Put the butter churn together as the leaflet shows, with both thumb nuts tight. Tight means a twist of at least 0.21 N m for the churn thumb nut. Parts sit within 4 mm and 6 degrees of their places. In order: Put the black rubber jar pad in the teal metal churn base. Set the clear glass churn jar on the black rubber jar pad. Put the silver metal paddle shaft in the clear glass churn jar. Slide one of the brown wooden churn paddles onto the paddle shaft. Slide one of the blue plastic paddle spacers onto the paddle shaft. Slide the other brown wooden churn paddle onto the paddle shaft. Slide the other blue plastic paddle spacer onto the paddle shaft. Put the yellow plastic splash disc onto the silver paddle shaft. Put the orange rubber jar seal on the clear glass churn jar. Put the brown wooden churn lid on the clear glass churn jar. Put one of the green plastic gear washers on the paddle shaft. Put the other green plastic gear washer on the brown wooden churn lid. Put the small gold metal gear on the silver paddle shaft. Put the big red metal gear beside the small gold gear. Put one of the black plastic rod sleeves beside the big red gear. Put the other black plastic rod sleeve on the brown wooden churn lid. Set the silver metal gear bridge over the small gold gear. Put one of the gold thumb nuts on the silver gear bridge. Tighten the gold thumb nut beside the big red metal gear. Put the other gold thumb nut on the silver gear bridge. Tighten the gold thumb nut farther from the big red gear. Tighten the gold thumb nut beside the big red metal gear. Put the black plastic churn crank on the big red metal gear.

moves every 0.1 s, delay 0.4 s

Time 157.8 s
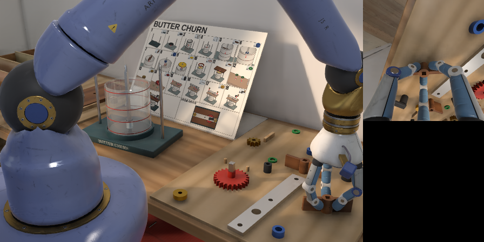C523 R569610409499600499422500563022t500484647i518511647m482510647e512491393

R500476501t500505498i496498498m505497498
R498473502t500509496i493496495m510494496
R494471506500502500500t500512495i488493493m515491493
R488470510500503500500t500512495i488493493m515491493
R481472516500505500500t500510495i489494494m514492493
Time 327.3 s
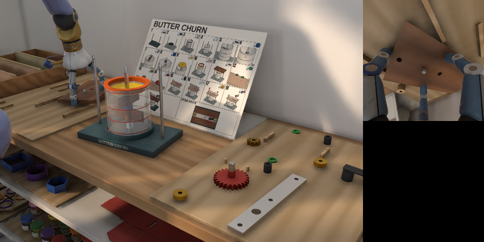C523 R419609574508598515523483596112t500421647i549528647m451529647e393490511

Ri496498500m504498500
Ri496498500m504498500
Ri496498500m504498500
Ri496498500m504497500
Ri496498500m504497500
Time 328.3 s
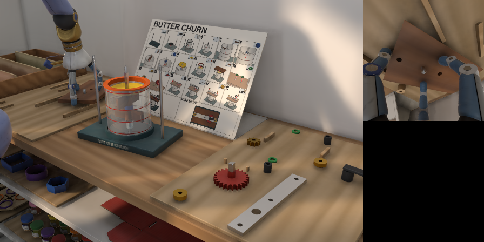C523 R419609574508598515523483596096t500420647i538522647m462522647e393490511

Ri495498500m505497500
Ri495497500m505497500
Ri496497500m505497500
Ri496497500m505497500
Ri495497500m505497500
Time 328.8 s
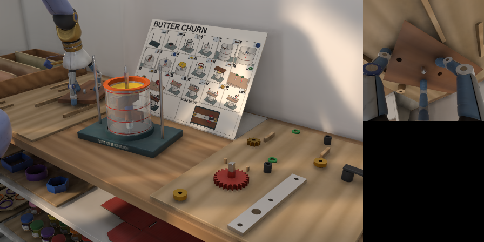C523 R419609574508598515523483596085t500420647i531518647m469518647e393490511

Rm505497500
Ri495497500m505497500
Ri495497500m505497500
Ri495497500m505497500
Ri495497500m505497500
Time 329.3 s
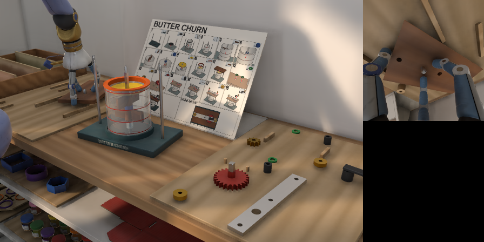C523 R419609574508598516523483596076t500420647i526515647m475515647e393489511

Ri495497500m505496500
Ri495497500m505496499
Ri495497500m506496499
Ri495497500m506496499
Ri495497500m505497500
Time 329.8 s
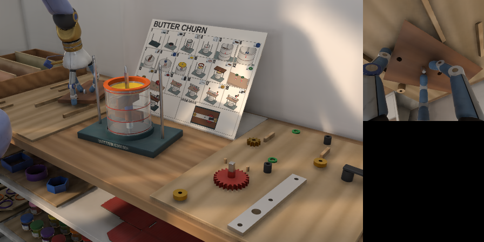C523 R419609574509598516523483596066t500420647i518511647m481511647e393489511

Ri495497500m504497500
Ri495497499m504497500
Ri494497499m505497500
Rt500510501i495497498m504498498
Rt500521501i488493492m511494493
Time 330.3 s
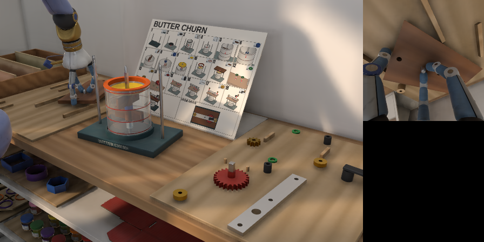C523 R419609574509598516523483596055t500420647i512507647m488507647e393489511

Rt500528501i480489485m519489486
R500502500t500530501i475485480m524485481
R500503501
R501504501i477485482m522485483
hold
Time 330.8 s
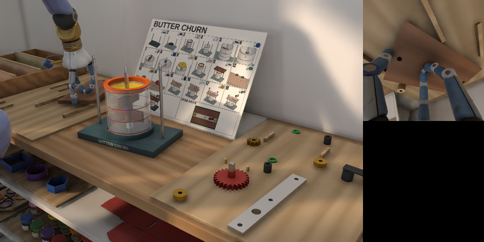C523 R419609574509598516523483596048t500426646i509506647m490507647e393489511

hold
hold
hold
hold
hold
hold
Ri476486483m522486484
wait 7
Rm523487484
hold
R500503501
R500502501
R500501501
R501500501
R501499501i476487482m523487484
R501498501
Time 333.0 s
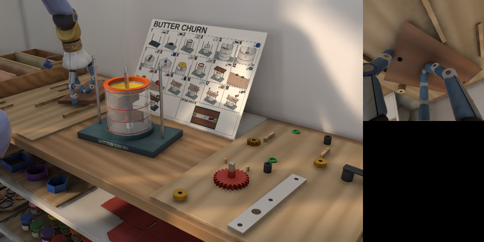C523 R419609573509598516523482596047t500427645i509506647m491507646e393489511

R501497500
R501496500
R501495500
R501495500
R501495499
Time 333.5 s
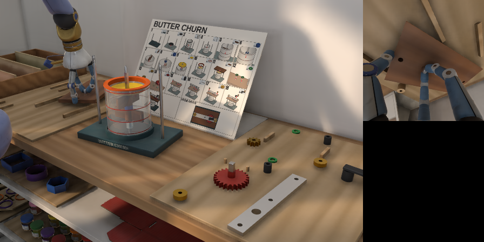C523 R419608574508598515523483596047t500428646i508508647m491508647e393489511

R500495499
hold
R500498500
Rt500525502i475486482m524486482
hold
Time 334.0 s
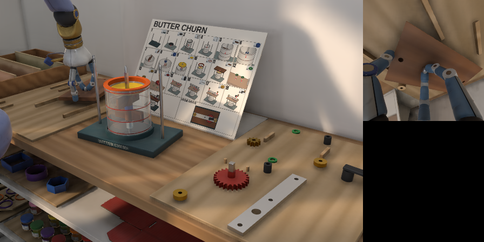C523 R419607574508598515523483596047t500429646i508508647m491509647e393489510

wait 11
R500499500501500500500m525487482
hold
hold
hold
hold
hold
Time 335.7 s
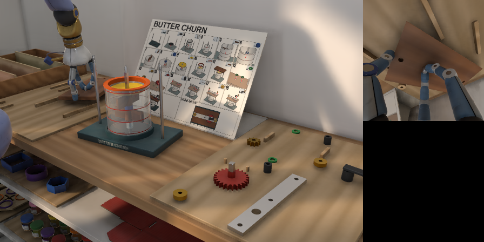C523 R419606574508598515523483596048t500429646i509508647m491509647e393488510

Ri474487481
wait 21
Rt500525502i473488481
hold
R499498499
R499494499501499500500
R499490498502499501500
R499487497502500502500
R499485497502500502500
R499484496502499502500
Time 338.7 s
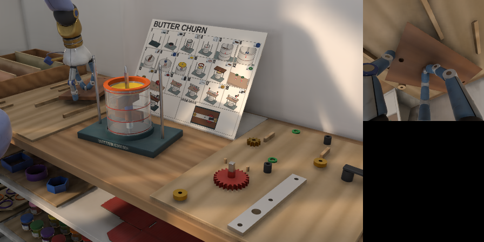C523 R419606573508598515523483596048t500430646i508510647m491510647e393488510

R498483496502499503500
R498483494502499503500
R497483492502498502500
R496484489501496501500i474486481m526486481
R496484486500495500500
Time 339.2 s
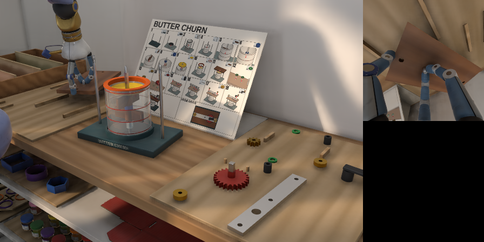C523 R418599572505598518522481596048t500430646i508510647m491510647e393484504

R495484483500495500500
R493483480500494500500
R492482477500493500500
R491481475500493501500
R491480474500493501500
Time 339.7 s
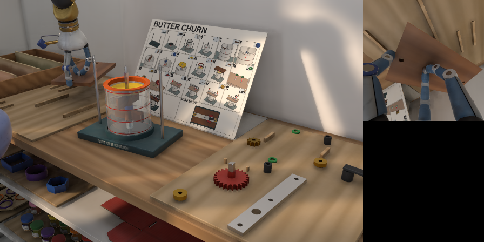C523 R417591567501598520518480596048t500430646i508510647m491511647e393479496

R492479474500492500500
R492479474500492500500
R492480474500492501500
R494481474500492501500
R495482473500493500500
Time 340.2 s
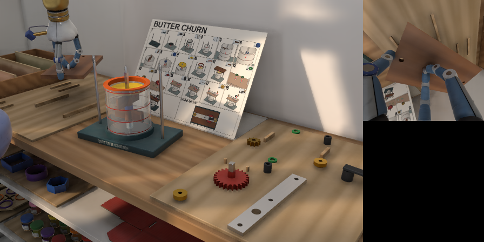C523 R412581555499598520506480598048t500430646i508510647m491511647e386471483

R497483473500493500500
R499484473500492500500
R502485473500491501500
R505486472500489501500
R507487472500488500500
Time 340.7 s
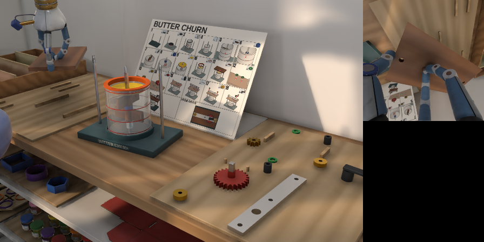C523 R408571541496598520491480598048t500430646i508510647m492511647e374465471

R509488472499489500500
R511489471499489500500
R513490471500488500500
R514491471500488500500
R514491471500489500500i474487481m525484481
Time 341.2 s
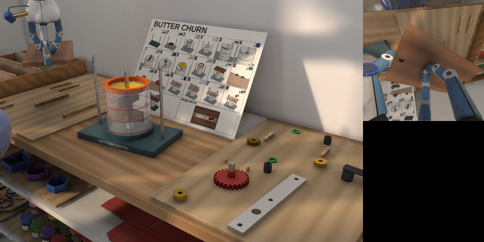C523 R409564527493598520476479595048t500430646i508510647m492511647e363463463

R514491472500489500500
R515491472499488500500
R516492472499488501500
R517494473500489501500
R519495474500489500500
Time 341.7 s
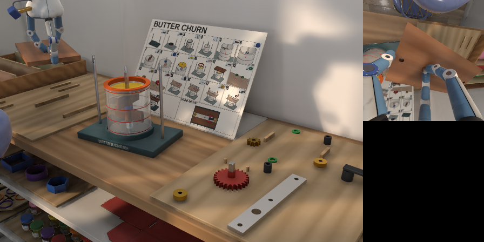C523 R415558510489598517454480586048t500430646i507510647m492512647e358463460

R520495475499490500500m524483481
R521496476499492500500
R522497477500493500500
R523499479500494500500
R525500480500494500500
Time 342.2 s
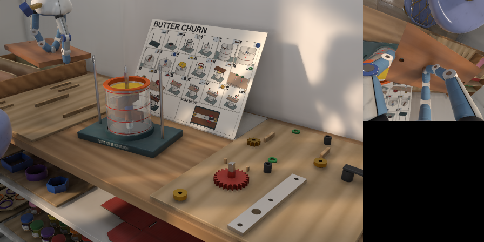C523 R423555496485598514438480575048t500430646i507510647m492512647e361463459

R527500481500494500500
R527501481500494500500
R526501481500494500500
R525501483500494500500m524482481
R523501484500495499500i473486480
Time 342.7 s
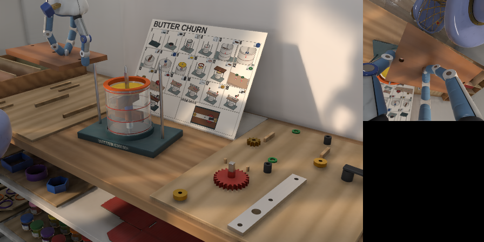C523 R436554482483598511426480565048t500430646i507510647m492512647e370464460

R521501485500496499500e519505497
R518501487500496500500e518505496
R516501488500496500500
R513500491500497500500
R510500493500498500500
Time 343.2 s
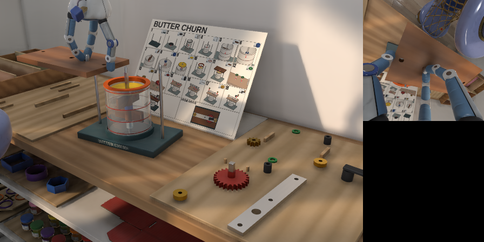C523 R450555472482598509420480556048t500430646i507510647m492512647e383466461

R508500494500498500500
R506500496
R503499498
hold
Ri474486481m524481481
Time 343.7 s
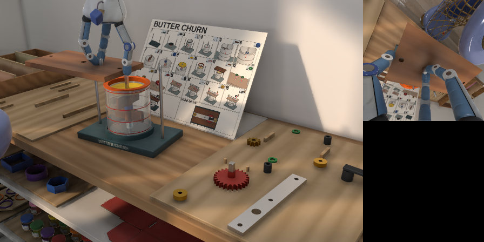C523 R458555466482598508416480551048t500430646i507510647m492512647e390468460

hold
R500499501
R502499504
R505498508
R506498510500499500500
R507499512
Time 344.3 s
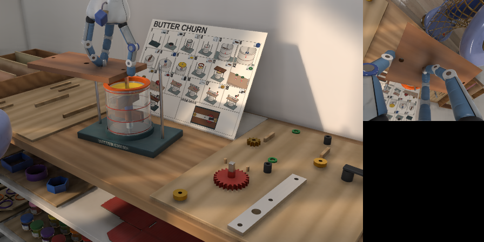C523 R459556465482598508416481550048t500430646i507510647m492511647e392469460

R509498514501499500500
R510498517
R511498519
R512498520m524480480
R513499521501499500500
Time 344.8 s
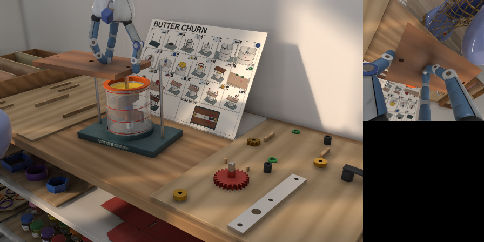C523 R462555469482598507415481549048t500430646i507510647m492511647e394470461

R513500521
R513500520
R512500518
R511500516
R509501515
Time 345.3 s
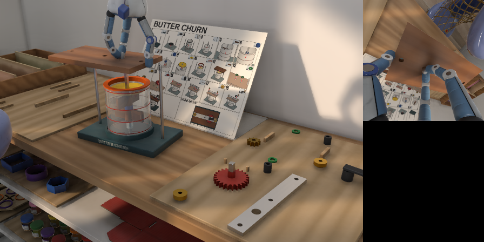C523 R469555480482598508414481548048t500430646i507510647m492511647e400473464

R507500513
R506500511
R505499508
R504500506
hold
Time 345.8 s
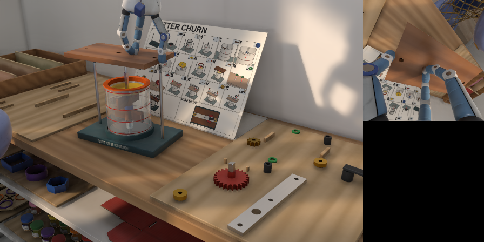C523 R475555489482598508414481548048t500430646i507510647m492511647e407477467

R500499501
hold
hold
R500501499
R500503499500501499500
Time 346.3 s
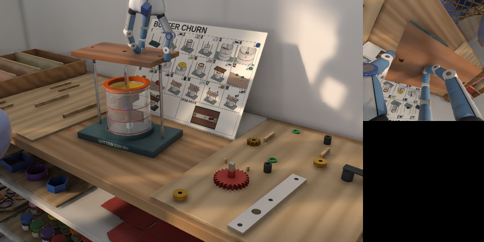C523 R478556493482598508414481548048t500430646i506510647m492511647e410479469

R500504499
R499503500
R500502500t499525502i476485482m523479480
R500502500
R500502500
R499502500
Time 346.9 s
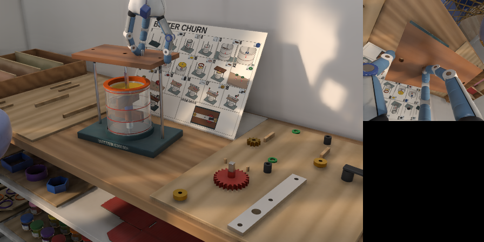C523 R478557493484598508414482548048t500430646i506510647m492511647e409479469

hold
hold
hold
R500502500
R500504500
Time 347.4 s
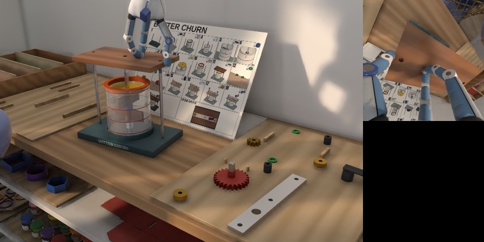C523 R478559493484598508414482548048t500429646i507510647m491511647e410479469

R500505500
R500505500
R500505499
R500505499
R500505500
R500505500
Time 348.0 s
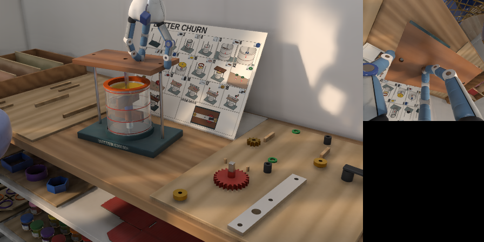C523 R478561493484598508414482548048t500429646i507510647m491511647e410479469

R500505500
R500507500t499525501i477486483m524480479
Rt499526501
R500507500i478482482m522482482
hold
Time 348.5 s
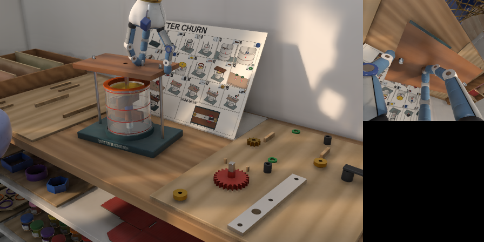C523 R478563493484598508414482548048t500429646i507510647m491511647e411479469

hold
R500505500
R501504500
R501502500
R501500500
R501499500
R501498500
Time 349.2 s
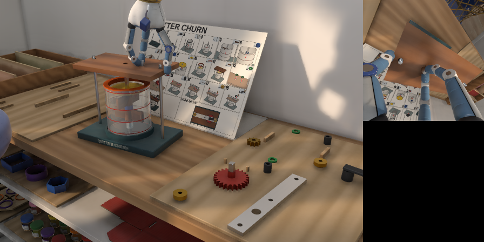C523 R478564493484598508414482548048t500429645i506509646m491510646e411479469

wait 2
R500498500
R499498500
R499498500
R499498500
hold
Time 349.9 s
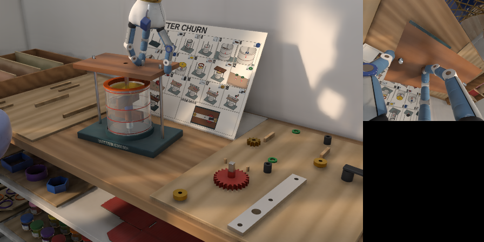C523 R478563493483598508414482548047t500429645i507508646m491510646e411480469

R499499500500500501500
hold
Rt500527502i477485483m522482483
hold
R500500500499499500500
hold
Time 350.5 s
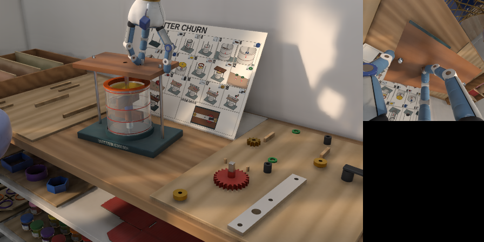C523 R477563493483598508414482548047t500429645i507508646m491510646e410479469

R500500500
R500500499
hold
R500501500
hold
R500500500
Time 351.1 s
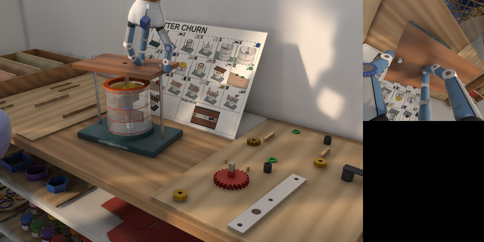C523 R477563493483598506414482548047t500429645i507508647m491510647e410479469

hold
hold
R500501500
Ri477486482m523482482
R499501500
R499501500
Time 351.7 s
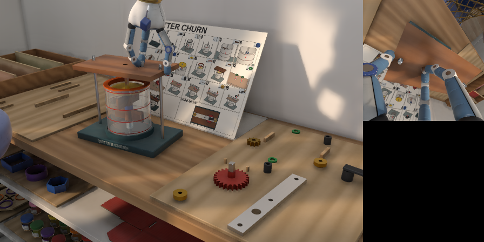C523 R477564493483598506414482548047t500429645i507508647m491510647e411480469

R500501500
hold
hold
hold
R500500500
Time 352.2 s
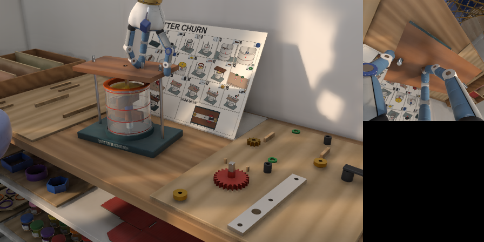C523 R477565493483598506414482548048t500429645i506509646m491510647e411480469

R500502500
R499503500
R499502499
hold
R500499500
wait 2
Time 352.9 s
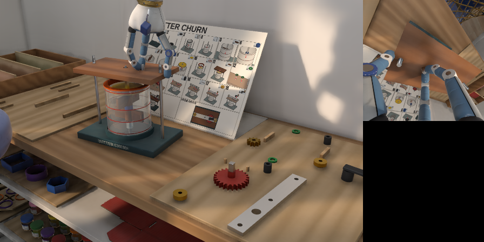C523 R477566493483598506414482548048t500429645i506509646m491510647e411480470

R500500500
R500501500
R500502500
R500502500
hold
Ri476487482
hold
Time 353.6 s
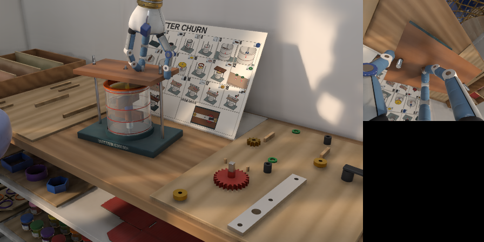C523 R477567493483598506414482548048t500429645i506509646m491510647e411480470

hold
R500501499
R499504499
R499505499
R500505500
R500505500
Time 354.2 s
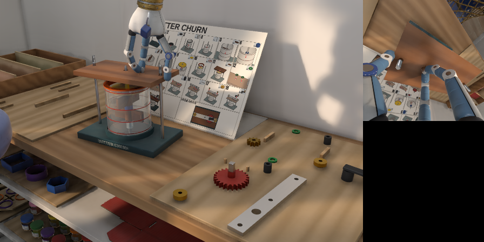C523 R477568493483598506414482548048t500429645i506509646m491510647e412480470

R500505500
R500504500
R500503500
R500502500
hold
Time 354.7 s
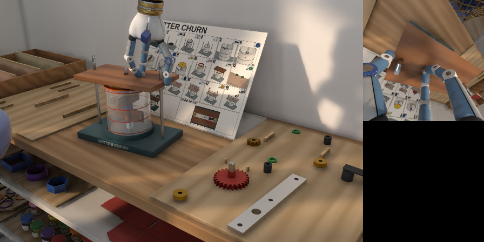C523 R477571493483598507414482548048t500429645i506509646m491510647e412481470

hold
hold
R500500500
hold
R500500500
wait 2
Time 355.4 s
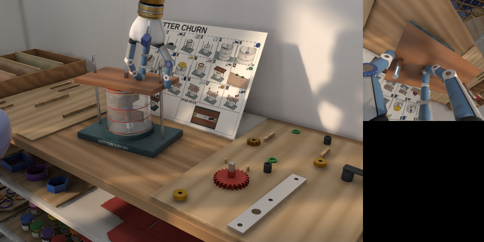C523 R477573493483598506414482548048t500429645i506509646m491510647e413481470

R499500500
R499501500
hold
hold
R500501500t500520503i482489488m519486487
Rt500507501i494496496m507495496
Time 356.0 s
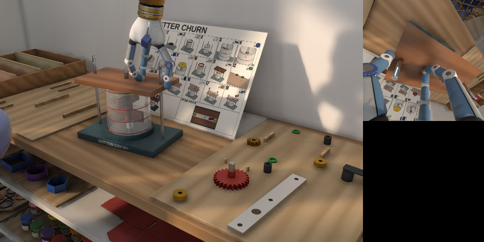C523 R477573493483598507414482548048t500429645i506509646m491510646e413482470

Rt500499500i501500500m499500500
Rt500499500i501501500m499501500
Rt500498500i501501500m498501500
Rt500498500i502501500m498501500
Rt500497500i507503500m493503500
Rt500497501i520508500m481507500
Rt500494501i533514499m467514499
Rt500493501i542519496m456520496
Rt500489497i534517499m451524492
Rt500489494i525514500m471515497
